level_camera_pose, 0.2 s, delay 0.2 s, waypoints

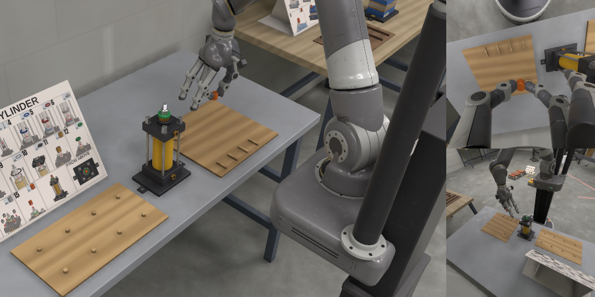R 62 878 1391, -2 100 -1, -80 -2 -60, 12, tips 0 -18 175, 30 95 176, 0 17 178, -30 94 176. Base. Camera 1101, 6 62 79, 100 -10 0
R515720598498600499420498440012t500500500i500500500m500500500r500500500 B500500500

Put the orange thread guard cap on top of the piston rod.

R500708583499600498424498435000t500518492m500471486
